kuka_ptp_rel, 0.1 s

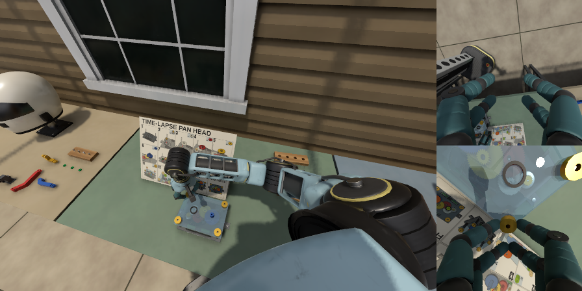R joints 36 23 -57 103 -143 99 147, 431 -71 89, 11 0 -99, -2 100 0, 20, tips 19 -19 131, 19 17 131, -19 6 127, -19 -8 127. L joints 96 120 -68 126 -76 113 44, 236 472 371, 0 0 -100, 82 57 0, 40, tips 19 28 131, 19 -28 131, -19 -28 131, -19 27 131. Torso joints 797. Base. Head -30 48. Camera 119 -38 676, 58 -34 -74, -50 -87 0

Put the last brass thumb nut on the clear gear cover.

R: PTP_REL {A1 1.39, A2 1.04, A3 -1.64, A4 0.15, A5 2.47, A6 -1.97, A7 -10.31}
R: GRIP(26.4)
R: SET_thumb({thumb_x 0.1, thumb_y -1.3, thumb_z 0.1})
R: SET_index({index_x 0.0, index_y 1.7, index_z 0.0})
R: SET_middle({middle_x 0.0, middle_y 1.8, middle_z 0.2})
R: SET_ring({ring_x 0.0, ring_y -1.3, ring_z 0.1})
L: PTP_REL {A1 0.02, A2 0.05, A3 0.02, A4 0.05, A5 0.02, A6 0.01, A7 0.00}
L: GRIP(40.4)
